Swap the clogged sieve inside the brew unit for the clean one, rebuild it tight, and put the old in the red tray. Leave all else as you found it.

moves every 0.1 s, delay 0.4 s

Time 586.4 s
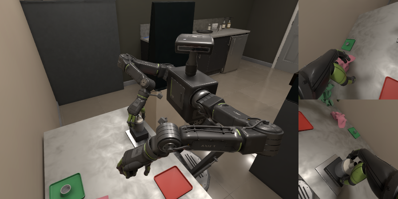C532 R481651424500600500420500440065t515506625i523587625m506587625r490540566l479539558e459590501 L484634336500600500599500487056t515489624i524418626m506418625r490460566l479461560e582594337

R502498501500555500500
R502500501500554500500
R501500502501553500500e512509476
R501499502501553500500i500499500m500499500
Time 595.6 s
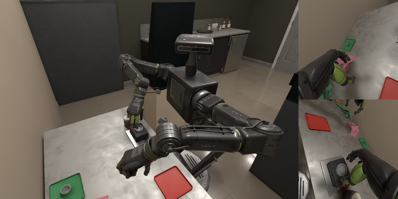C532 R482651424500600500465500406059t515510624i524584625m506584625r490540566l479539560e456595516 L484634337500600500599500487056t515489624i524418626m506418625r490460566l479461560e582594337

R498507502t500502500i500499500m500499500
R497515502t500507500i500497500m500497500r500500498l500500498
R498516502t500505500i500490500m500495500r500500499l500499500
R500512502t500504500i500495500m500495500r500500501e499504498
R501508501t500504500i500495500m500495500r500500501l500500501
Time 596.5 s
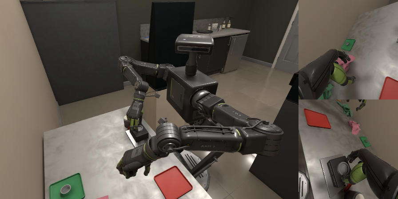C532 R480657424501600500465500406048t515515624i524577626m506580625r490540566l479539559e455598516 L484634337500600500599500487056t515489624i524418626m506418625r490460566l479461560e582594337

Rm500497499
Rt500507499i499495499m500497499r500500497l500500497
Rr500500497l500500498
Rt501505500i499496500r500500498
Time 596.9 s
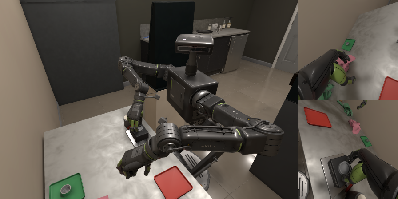C532 R481659424500600500465500406044t515516624i524575626m506576625r490540566l479539560e455599516 L484634337500600500599500487056t515489624i524418626m506418625r490460566l479461560e582594337

Rt500501500i500499500m500500501r500500501l500500501
Rt500499500i500501500m500502500
Rt500497500i500503500m500504500
Rt500495500i500505500m500506500
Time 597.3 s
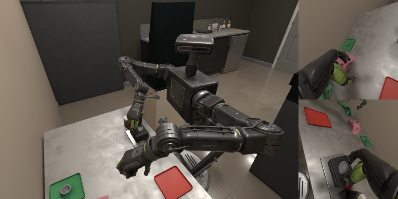C532 R481659424500600500465500406040t515519624i524575625m506573624r490540562l479539556e455599516 L484634337500600500599500487056t515489624i524418626m506418625r490460566l479461560e582594337

Rt500483500i500518500m500516501r500500502l500500501
Rt500484500i500516500m500516501l500500502
Rt500489500i500510500r500500502
hold
Rr500500501l501500501
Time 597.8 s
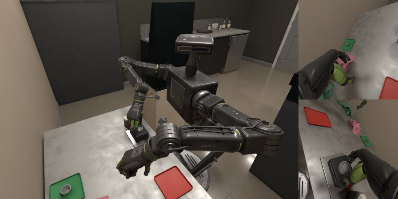C532 R480659424500600500465500406050t515514624i524580626m506579625r490540563l478539557e455599516 L484634336500600500599500487056t515489624i524418626m506418625r490460566l479461560e582594337

hold
R501498501
R501496501
R501488501
R499480503
R491477515500501500500
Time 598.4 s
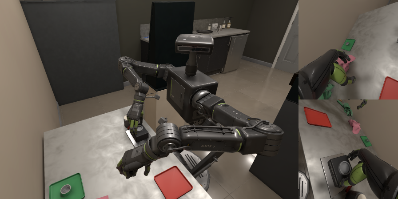C532 R480659424500600500465500406078t515500625i524593626m506593626r490540566l479539559e455599516 L484634337500600500599500487056t515489624i524418626m506418625r490460566l479461560e582594337

R482479528500502500500
R476487538500503500500
R472495543500504500500
R473499542500504500500
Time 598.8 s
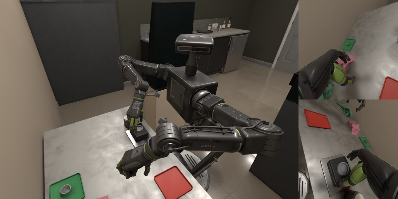C532 R480655424500600500465500406078t515500625i524593626m506593626r490540566l479539559e456596517 L484634336500600500599500487056t515489624i524418626m506418625r490460566l479461560e582594337

R477500537500504500500e513506540
R485501526
R491500516
R496500508
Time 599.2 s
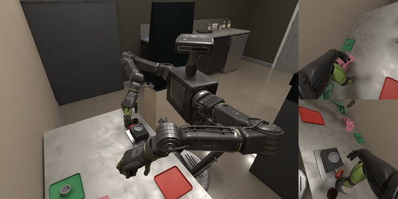C532 R470649439500600500460500408078t515500625i524593626m506593626r490540566l479539559e459596536 L484634337500600500599500487056t515489624i524418626m506418625r490460566l479461560e582594337

R499499503500501500500
hold
hold
hold
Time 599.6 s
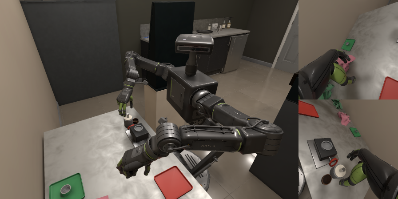C532 R463649451500600500457500410078t515500625i524593626m506593626r490540566l479539559e463599550 L484634337500600500599500487056t515489624i524418626m506418625r490460566l479461560e582594337

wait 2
R500510501t500504500i500497500m500495500
R500521500
R501528500i500497500m500495500
R501529501t500509500i500491500m500492500
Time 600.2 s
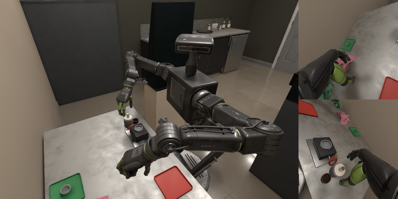C532 R462649451500600500456500410078t515500625i524593626m506593626r490540566l479539559e463599550 L484634337500600500599500487056t515489624i524418626m506418625r490460566l479461560e582594337

R501526501t500510500i500490500m500494500
R501519501t500510500i500490500m500495500
R501513501t500502500i500496500m500495500
R500508501t500502500i500499500m500498500
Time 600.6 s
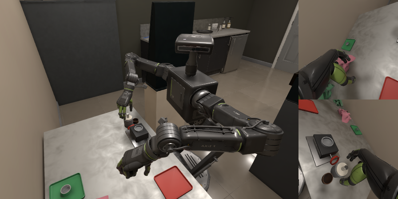C532 R462659451500600500456500410070t515504625i524590626m506588626r490540566l479539559e462605549 L484634336500600500599500487056t515489624i524418626m506418625r490460566l479461560e582594337

R500505501t501509499i499496499m500496499r500501498l500500498
Rt501517498i499493499m500494498r500500497
Rt501518498i499492499m500493498l501500497
Rt501520497i499489499m500491498r500500497
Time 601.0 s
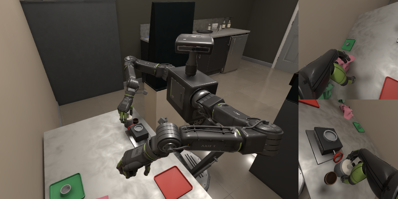C532 R462666451500600500457500410055t515511625i524581626m506581626r490540566l479539559e461608549 L484634337500600500599500487056t515489624i524418626m506418625r490460566l479461560e582594337

R500500501r500500497l501501497
Rr500500497
R500498501t501518498i499490499r500500497l500500498
R499488501t501517498i499491499m500492499r500500497l500500498e501491500
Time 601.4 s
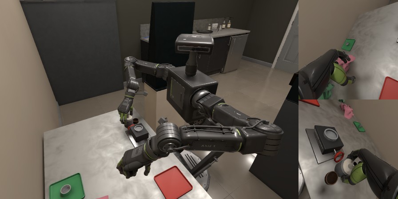C532 R462668451500600500456500410052t515513624i524580625m506579625r490540563l479539556e461609549 L484634337500600500599500487056t515489624i524418626m506418625r490460566l479461560e582594337

R496478499t501516498m500493499l500500498e502483499
R484475492500504500500r499501498l500501498e499483492
R471479485500509500500t500515498i499492499e495489483
R460487480500512500500t500514499m500494499
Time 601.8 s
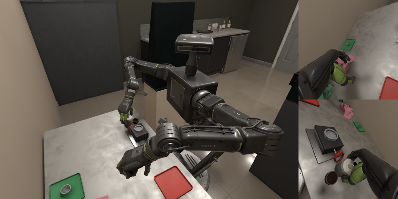C532 R462667451500600500456500410052t515512624i524580625m506579625r491540559l479540554e461609549 L484634337500600500599500487056t515489624i524418626m506418625r490460566l479461560e582594337

R456497478500514500500r500502499l500501499
R461507480500512500500t501513499
R469514485500509501500
R482516493t501514498r500501499
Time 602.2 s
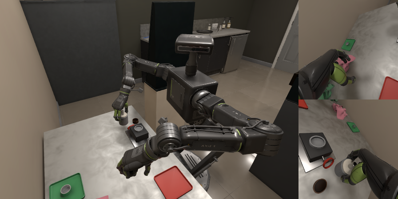C532 R453658446500600500449500414052t515512624i524580625m506579625r490541557l479541552e460603545 L484634337500600500599500487056t515489624i524418626m506418625r490460566l479461560e582594337

R494514498499502501500
R500511501
R501508501
R501505501
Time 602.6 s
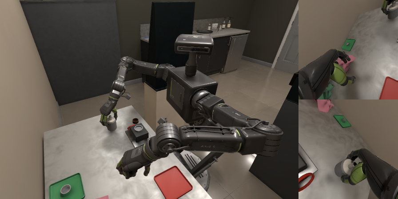C532 R436663437501600501436501423052t514512625i524580625m506579625r490542556l478541551e456605533 L484634336500600500599500487056t515489624i524418626m506418625r490460566l479461560e582594337

R501503501t501510499i499495499m500496499
Rt500504500i500498500m500499500
Rt500499500i500501500m500501500
Rt500497500i500503500m500503500
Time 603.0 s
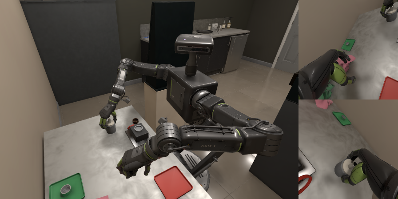C532 R436667437500600500435500424052t514512624i524580625m506579625r490543556l478541551e456608533 L484634337500600500599500487056t515489624i524418626m506418625r490460566l479461560e582594337

Rt500495500i500505500m500505500
Rt500491500i500510500m500512500r500498504l500500503
Rt501494500i500507500m500509500r500499504l500499503
Rm500505500r500498507l501498506
Rl500499503
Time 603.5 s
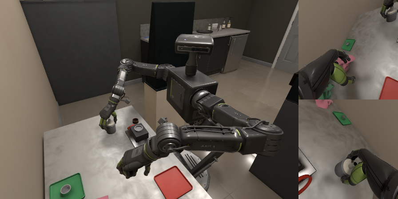C532 R436668437500600500435500424059t514509624i524583625m506582625r490543556l478541551e456608533 L484634336500600500599500487056t515489624i524418626m506418625r490460566l479461560e582594337

R500498501r500500504
R500496501r500500502l500500502
R500489501r500500502
R501480501499500499500t500501500r500500502
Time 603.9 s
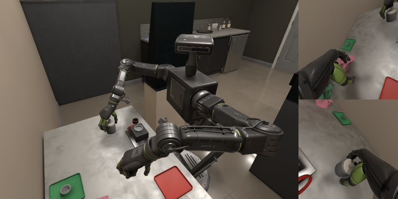C532 R436668437500600500435500424072t515503624i524590625m506591625r490541562l479540556e456608533 L484634337500600500599500487056t515489624i524418626m506418625r490460566l479461560e582594337

R501467502498500498500l500500501
R501459503497500498500t500506500i499494500m500495500l501499502
R507462505494500496500e506484512
R515473508491500494500t500506500i500494500m500495500e507493521
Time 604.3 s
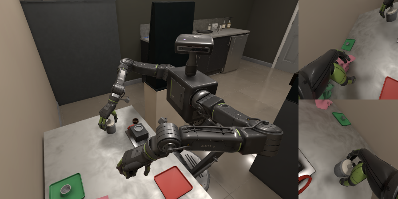C532 R436665437500600500435500424073t515503624i524590625m506591625r490540565l478540558e456607533 L484634337500600500599500487056t515489624i524418626m506418625r490460566l479461560e582594337

R523487512484500489500t500502500i500499500m500499500
R529499516477501484500t500508500i500496500m500496499r500500499l500501499
R533507518474501482500t500503500i500498500m500498500r500499500
R534513517474501482500t500508500i500496500m500495500r500500498l500500498
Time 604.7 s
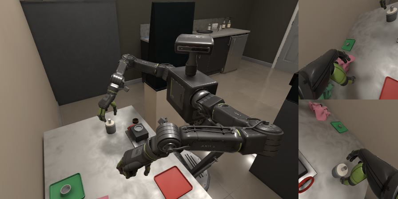C532 R439650438505600493435498424063t515508624i523585625m506586625r490541566l479539560e458601537 L484634336500600500599500487056t515489624i524418626m506418625r490460566l479461560e582594337

R530519514476501483500t500497500i500502500m501500500r500500501l500500501
R524524510479500485500i500502500r500500501
R517529506481500486500m500502500l500500501
R511530504483500488500
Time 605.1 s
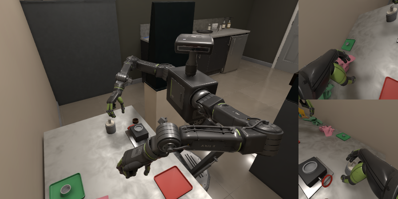C532 R452649443527588460433488427054t515513624i524582625m506583625r490540566l479539559e464610555 L484634337500600500599500487056t515489624i524418626m506418625r490460566l479461560e582594337

R506525503487500491500
R503518502492501494500e511533503
R503509501496500497500
hold
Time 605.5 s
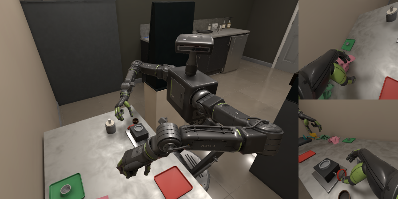C532 R462661446545561435428481433057t515511624i524583625m506583625r490540566l479539560e473626568 L484634337500600500599500487056t515489624i524418626m506418625r490460566l479461560e582594337

hold
hold
hold
hold
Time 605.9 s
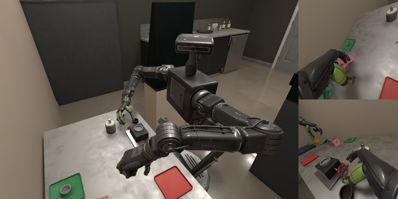C532 R463666446548553430427480435058t515511624i524583625m506583625r490540566l479539560e477635569 L484634337500600500599500487056t515489624i524418626m506418625r490460566l479461560e582594337

hold
R503506495499499500500t500503500i500498500m500499500
R505513490499498499500t500508500i500496500m500497500r500500498l500500498e499520491
R506513490499498499500t500503500i500499500m500499500r500500499l501500500
R505510492499498500500t500499500i500499500m500499500l500500501
R505507494m500499500r500500501l500500501e500511494
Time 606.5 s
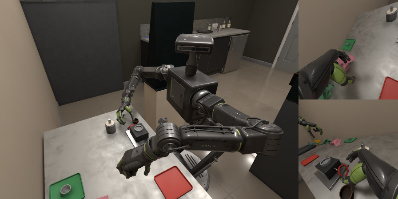C532 R463666446548553430427480435057t515511624i524583625m506583625r490540566l479539560e477635569 L484634337500600500599500487056t515489624i524418626m506418625r490460566l479461560e582594337

R505505495e500507496
hold
R501501500
hold
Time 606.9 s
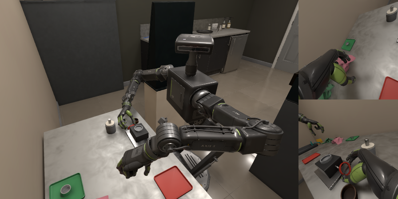C532 R466672441551551431429479433052t515514624i524581625m506582625r490540565l479539560e476642565 L484634337500600500599500487056t515489624i524418626m506418625r490460566l479461560e582594337

Rt500505500i500495500m500495500
hold
Rt500505500i500495500
Rt499500500i500499500m499500500
Rt500504500i500498500m499498500r500500499l500500499
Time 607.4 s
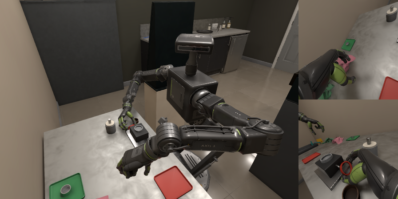C532 R467672440550551431429479433053t515513624i524580625m507581625r490540566l479539560e476644564 L484634337500600500599500487056t515489624i524418626m506418625r490460566l479461560e582594337

Rt501509499i500496500m499495499r500500497l500500497
Rt501510499m499494499l501500497
Rt500509499i499494499m499492499r500500497
Ri499493499m499492499r500500497l501501498
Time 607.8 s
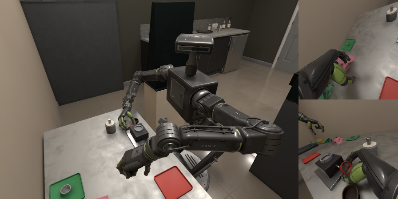C532 R466672440550551430429479433046t515517624i524576625m507579625r490540566l479539560e476644564 L484634337500600500599500487056t515489624i524418626m506418625r490460566l479461560e582594337

Rt500503499i500495499m499494499l501500498
Rt500501500i500497500m500496500r500500497l500500498
Rt500499500m500497500r499501498l500501498
Ri500499500m500498500r499502499l500501500 Le501494502
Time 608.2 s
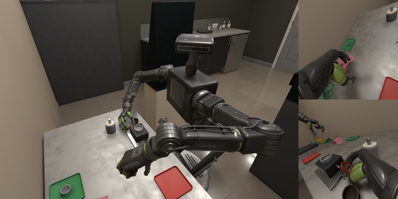C532 R466672440550551430429478433037t515524624i524574625m507577625r491540563l479539557e476644564 L484634337500600500599500487056t515489624i524418626m506418625r490460566l479461560e582594337

Rm499498500r500501501l500500501 Le501488504
Rt501500500r500500503l500499502 Le501486505
Rl500499502 Le500484506
R500499502t501500500r500500502l500500502 L506503504500501500500
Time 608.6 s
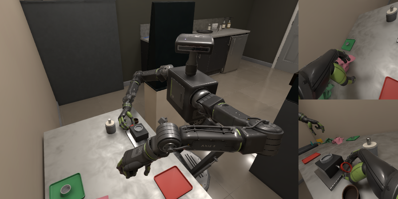C532 R466672440550551430429478433034t515524624i524571625m507574625r490540559l479540554e476644564 L484634337500600500599500487056t515489624i524418626m506418625r490460566l479461560e582593338

R499496504r500500502 L515509508
R499494504l501500502 L520512511500502500500
R499493503 L519510511
R499493503501500500500r500500501 L517510510500502500500
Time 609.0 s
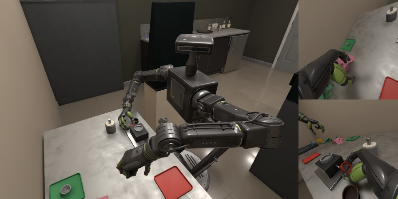C532 R466672440550551430429478433035t515522624i524571625m507574625r490541562l478540556e476644564 L485634337500600500599500487056t515489624i524418626m506418625r490460566l479461560e583588340

R498494503 L517510510500502500500
R499494502501500501500 L517510510501502500500
R499491502502500502500 L516511514500503500500
R498486503503500502500 L519514518500503499500
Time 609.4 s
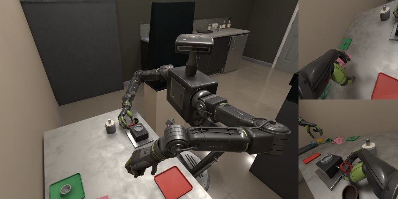C532 R466671441550552431429479433035t515522624i524571625m506572625r490541564l479540558e476643565 L492638340500600500599500485056t515489624i524418626m506418625r490460566l479461560e590596338

R496483505504500502500 L523516519500503499500
R495480508505500504500 L519513528499504499500
R493477510508500506500 L510510541499506499500
R488475512512501508500e496474503 L500505547500508499500
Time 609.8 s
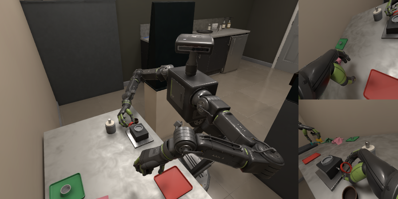C532 R465667442549555432429480432035t515522624i524571625m506572625r490541564l479540558e475638566 L500644346499600500598501481056t515489624i524418626m506418625r490460566l479461560e590633338

R484475514515501511500 L492501546501508499500
R482478515516501512500 L489498542501506500500e490466489
R483482514515501510500 L490498535501505500500e485480491
R484485512514500509500 L491498530501504500500
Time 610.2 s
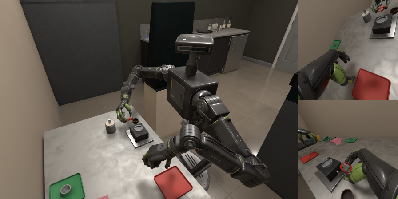C532 R462659446545565438431482430035t515522624i524571625m506572625r490541564l479540558e474629567 L505650360499600499597500474056t515489624i524418626m506418625r490460566l479461560e591640340

R485486510513500509500 L490497528501504501500
R479487509513500510500 L488497534500505501500
R471489509515500511500 L486497544500507500500
R465493508516501511500 L484497550500508500500
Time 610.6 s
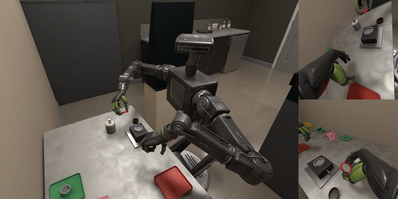C532 R455651452533582453432487428035t515522624i524571625m506572625r490541564l479540558e472622567 L502650375500600499594499466056t515489624i524418626m506418625r490460566l479461560e587631336

R462498505516501511500 L484497551500508500500
R463500504515501510500e487486478 L485496551500507500500
R466500503513500509500 L486496550500507500500
R474499502510500508500 L486497550501507501500
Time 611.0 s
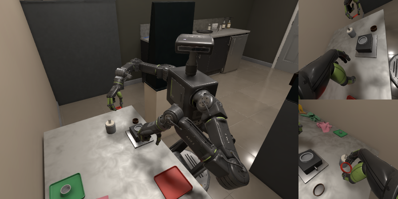C532 R443646457518595474433493426035t515522624i524571625m506572625r490541564l479540558e467616561 L496649393500600500591500458056t515489624i524418626m506418625r490460566l479461560e559642339

R483499502507500506500 L485497550501507501500
R491499501504501503500 L485496550500508500500
L485496550500508500500
R501499500500500501500 L485497550501507501500
